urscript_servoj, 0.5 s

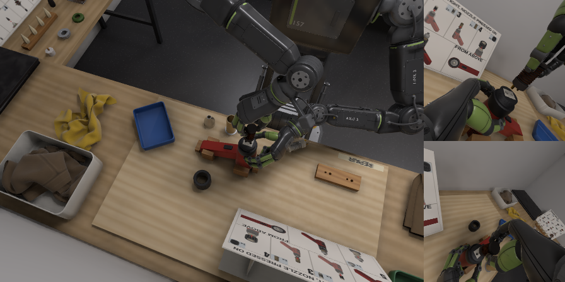R joints 121 10 -112 91 -87 100 -47, 491 -73 256, 0 0 -100, 50 -87 0, 22, tips 15 27 124, 23 64 125, 6 63 125, -10 43 56, -22 42 51. L joints 41 29 -69 113 -7 -44 136, 490 -68 130, 25 -90 -34, -96 -27 0, 52, tips 15 -16 124, 24 -82 125, 6 -84 125, -10 -43 56, -22 -42 51. Torso joints 406. Camera 857 -14 962, -38 -19 -91, -36 93 -4
servoj([2.1032, 0.1726, -1.9594, 1.5951, -1.5111, 1.7488, -0.8283]) # right
rq_move(198) # right
set_thumb([0.015, 0.027, 0.124]) # right
set_index([0.023, 0.064, 0.125]) # right
set_middle([0.006, 0.063, 0.125]) # right
set_ring([-0.010, 0.043, 0.056]) # right
set_little([-0.022, 0.042, 0.051]) # right
servoj([0.7111, 0.5056, -1.2028, 1.9635, -0.1216, -0.7635, 2.3671]) # left
rq_move(116) # left
set_thumb([0.015, -0.016, 0.124]) # left
set_index([0.024, -0.082, 0.125]) # left
set_middle([0.006, -0.084, 0.125]) # left
set_ring([-0.010, -0.043, 0.056]) # left
set_little([-0.022, -0.042, 0.051]) # left
set_torso([0.406])

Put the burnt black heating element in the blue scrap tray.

servoj([2.1257, 0.1776, -1.9442, 1.5816, -1.4958, 1.7699, -0.8529]) # right
rq_move(236) # right
set_thumb([0.016, 0.046, 0.119]) # right
set_index([0.022, 0.054, 0.122]) # right
set_middle([0.006, 0.054, 0.122]) # right
set_little([-0.021, 0.041, 0.051]) # right
servoj([0.7093, 0.5056, -1.2021, 1.9626, -0.1243, -0.7626, 2.3680]) # left
rq_move(155) # left
set_thumb([0.015, -0.036, 0.120]) # left
set_index([0.022, -0.071, 0.124]) # left
set_middle([0.006, -0.075, 0.124]) # left
set_ring([-0.011, -0.042, 0.056]) # left
set_little([-0.021, -0.041, 0.051]) # left
